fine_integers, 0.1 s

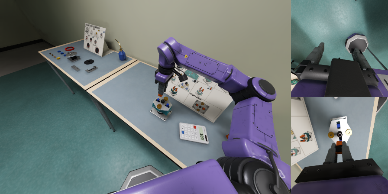R 465 -204 987, 0 -1 -100, -63 78 -1, 19. L 399 481 1074, 0 0 -100, 0 -100 0, 94. Base. Head -15 48. Camera 127 -19 1353, 65 -17 -74, -26 -97 0
46533,-20399,98671,10484,-29598,110,1934,39926,48142,107384,31382,-10,3,9400,0,0,0,-2618,8385

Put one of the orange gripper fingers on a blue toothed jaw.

47148,-19572,98640,9989,-29803,-1,47,39864,48073,107439,31379,-11,5,9400,8,1,1,-2615,8387
